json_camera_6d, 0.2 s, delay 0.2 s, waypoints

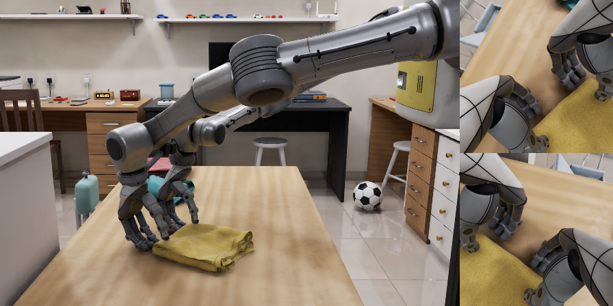R -109 173 1118, 46 87 -16, -77 49 42, 36, tips 14 25 134, 25 77 135, 7 78 135, -11 75 131. L -163 194 1033, 54 84 -4, 62 -43 -66, 37, tips 14 -25 134, 25 -78 135, 7 -78 135, -11 -76 132. Base. Camera 1222, 0 -97 -24
{"right": {"position": [-0.109, 0.173, 1.118], "rotation": [-0.443, 0.066, -0.894, -0.768, 0.487, 0.417], "gripper": 0.036, "thumb": [0.014, 0.025, 0.134], "index": [0.025, 0.077, 0.135], "middle": [0.007, 0.078, 0.135], "ring": [-0.011, 0.075, 0.131]}, "left": {"position": [-0.163, 0.194, 1.033], "rotation": [0.574, -0.330, 0.750, 0.616, -0.430, -0.660], "gripper": 0.037, "thumb": [0.014, -0.025, 0.134], "index": [0.025, -0.078, 0.135], "middle": [0.007, -0.078, 0.135], "ring": [-0.011, -0.076, 0.132]}, "base": [0.000, 0.000, 0.000]}

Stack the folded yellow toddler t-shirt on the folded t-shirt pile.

{"right": {"position": [-0.103, 0.179, 1.116], "rotation": [-0.443, 0.069, -0.894, -0.773, 0.475, 0.420], "gripper": 0.024, "thumb": [0.015, 0.031, 0.134], "index": [0.025, 0.069, 0.135], "middle": [0.007, 0.070, 0.135], "ring": [-0.011, 0.070, 0.131]}, "left": {"position": [-0.156, 0.200, 1.030], "rotation": [0.575, -0.333, 0.747, 0.621, -0.417, -0.664], "gripper": 0.020, "thumb": [0.015, -0.037, 0.132], "index": [0.025, -0.070, 0.134], "middle": [0.007, -0.075, 0.135], "ring": [-0.011, -0.071, 0.132]}, "base": [0.000, 0.000, 0.000]}
